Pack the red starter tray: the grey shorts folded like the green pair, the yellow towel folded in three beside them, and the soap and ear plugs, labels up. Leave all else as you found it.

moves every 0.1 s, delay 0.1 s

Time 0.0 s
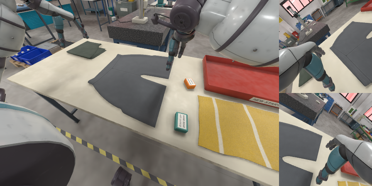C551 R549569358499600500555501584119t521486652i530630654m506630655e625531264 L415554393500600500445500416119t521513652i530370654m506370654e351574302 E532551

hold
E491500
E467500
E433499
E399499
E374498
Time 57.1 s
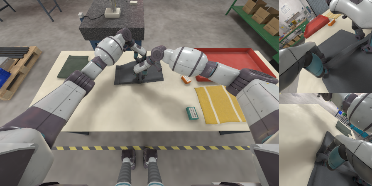C563 R507654363499600501400499501003t520540653i530564655m503563655e624587302 L508653409501600500400501502003t523461653i530439654m510437654e426603318 E500562

R501504500m502484492
Lm502514493
R501505499
hold
L499504501
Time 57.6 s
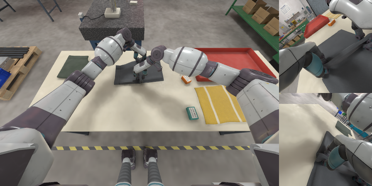C563 R507654363499600501400499502003t522540653i529563655m511563656e624587301 L508652409501600500400501502002t523461653i530439654m508438655e426603318 E500562

hold
L499505501
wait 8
L499504501
hold
L499505501
hold
hold
hold
hold
R501502500 L499501501
R501498500 L499497500
R500493500 L499493500
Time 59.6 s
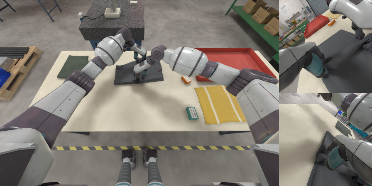C563 R507654363499600501400499502003t522540653i529563655m511563656e624587301 L508652409501600500400501502002t523461653i530439654m509438655e426603317 E500562

R500488500 L499489500
R500484500 L500485500
R499483500 L500483499
R499481500499501500500 L500481499
R499480500 L500479499
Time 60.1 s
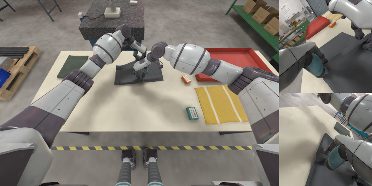C563 R507647363499600501400499502003t522540653i529563655m511563656e624585302 L508646408501600500400501502002t523461653i530439654m509438655e425602318 E500562

R499477500 L500477499
R498476499e501487506 L500476498
R497474499 L499475498
R496473499 L498474498
R495472498 L497473498
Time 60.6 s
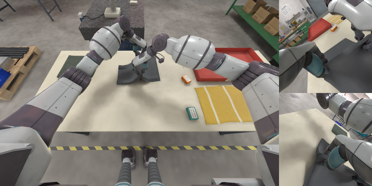C563 R506635363499600500400499503003t522540653i529563655m511563656e625579304 L507634407501600500400501502002t523461653i530439654m509438655e423598319 E500562

R494472497 L496472498
R494471497 L496471498
R493471496499500499500 L496471498
R493470497e498484508 L497471497
R492470497 L496470497
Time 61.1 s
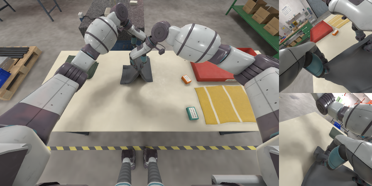C563 R503621361499600499400499503003t522540653i529563655m511563656e625574307 L505619406501600500400501502002t523461653i530439654m509438655e420594322 E500562

R493471497 L495471497
R493472496 L495472498499501501500e494485506
R492472497 L494473498
R492473497 L494473498
R492475497500501500500 L494475497
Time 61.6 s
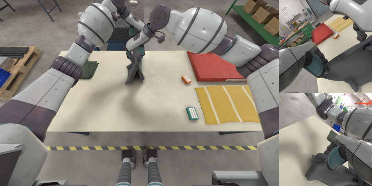C563 R499605360500600499400500503003t522540653i529563655m511563656e623567311 L503604405500600500400500503002t523461653i530439654m509438655e417587324 E500562

R493475498 L494475497
R493477497e495486507 L493477497
R493479497 L493479498
R492481497 L494481498
R493483498 L494483498
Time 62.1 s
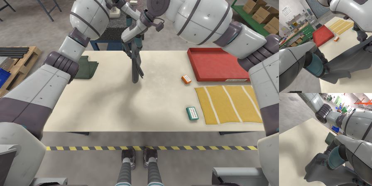C563 R495593359500600499400500503003t522540653i529563655m511563656e620560315 L500592404500600500400500503002t523461653i530439654m509438655e415582326 E500562

R494484498 L494485498
R496487498 L495486498
R496489498 L497489498
R497491499 L497491499
R498494499 L498495499
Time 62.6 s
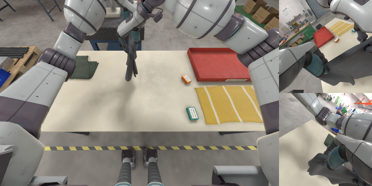C563 R492586358500600499400500503003t522540653i529563655m511563656e618557317 L497584403500600500400500503002t523461653i530439654m509438655e414579327 E500562

L499498500
hold
hold
hold
hold
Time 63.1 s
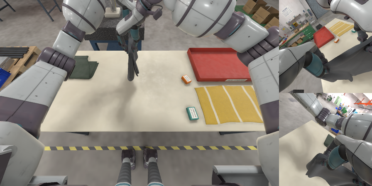C563 R492584358500600499400500503003t522540653i529563655m511563656e617557317 L496583402500600500400500503002t523461653i530439654m509438655e413578327 E500562

hold
hold
hold
hold
hold
